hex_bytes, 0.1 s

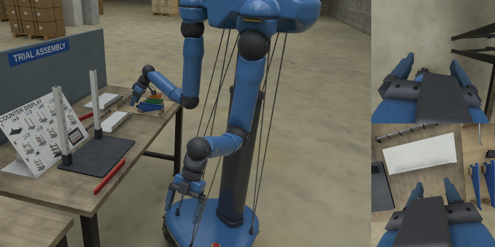R -283 660 1683, -41 91 10, 25 1 97, 55. L 18 677 754, -20 94 -28, -87 -4 49, 94. Base. Camera 1537, 2 42 91, 100 -4 0

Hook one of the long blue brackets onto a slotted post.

7D893580A7F07BC8056A8800800800800800800000800800800
